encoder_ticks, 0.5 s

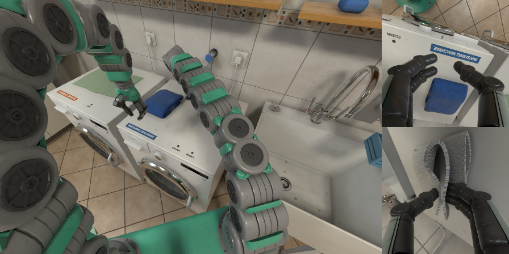R joints 0 23 -7 6 -23 39 -36, 683 -273 35, -40 -51 -76, 59 49 -64, 5, tips 0 -17 145, 12 4 145, -12 5 145. L joints -13 6 0 22 -1 25 -107, 550 100 175, 0 0 -100, 50 87 0, 26, tips 0 22 145, 12 -21 147, -12 -21 146. Camera 26 -19 639, 64 -16 -75, -24 -97 0
2051,2310,1972,2116,1786,2491,1634,5,0,-17,145,12,4,145,-12,5,145,1898,2118,2051,2296,2040,2330,836,26,0,22,145,12,-21,147,-12,-21,146

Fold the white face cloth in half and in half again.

2052,2308,1972,2119,1788,2489,1634,31,0,-25,146,12,24,146,-12,24,147,1897,2118,2051,2296,2040,2330,836,26,0,22,145,12,-21,147,-12,-21,146
